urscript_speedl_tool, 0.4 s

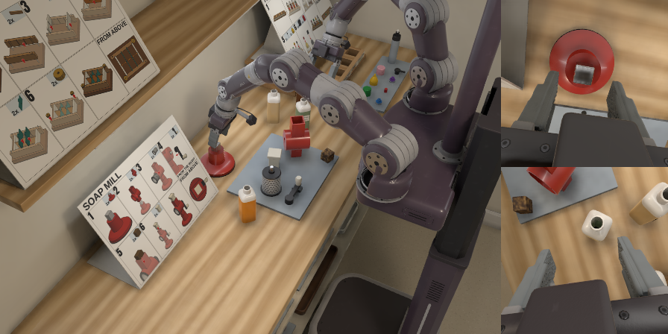R 223 1104 1555, -31 87 -39, -79 0 62, 74. L -113 1178 1341, -22 97 12, 48 0 88, 58. Base. Camera 1307, 0 70 71, 100 1 0

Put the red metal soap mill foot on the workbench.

speedl(in_tool([0.000, 0.000, 0.000, 0.00, 0.00, 0.00]), a=5) # right
rq_move(54) # right
speedl(in_tool([-0.001, -0.001, 0.007, 0.00, 0.00, 0.00]), a=5) # left
rq_move(98) # left
set_base([0.000, 0.000, 0.000])
